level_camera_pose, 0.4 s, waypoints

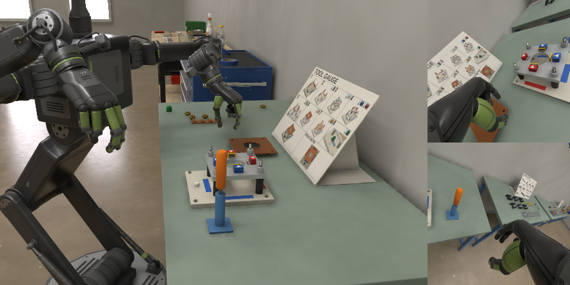R -206 268 665, 0 100 0, 80 0 -60, 41, tips 15 19 124, 24 75 125, 6 75 126, -10 40 66, -21 39 60. L 52 395 1136, 1 100 -9, -90 4 43, 24, tips 15 -20 124, 15 -73 125, 7 -44 74, -10 -40 66, -21 -39 59. Base. Camera 517, 1 37 93, 100 -2 0
R448567416500600500580500440041t500500500i500500500m500500500r500500500l500500500 L513599534501600491410504543024t500500500i500500500m500500500r500500500l500500500 B500500500

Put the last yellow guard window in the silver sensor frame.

Rm499501500 L510601573498600495432502574024l499500499
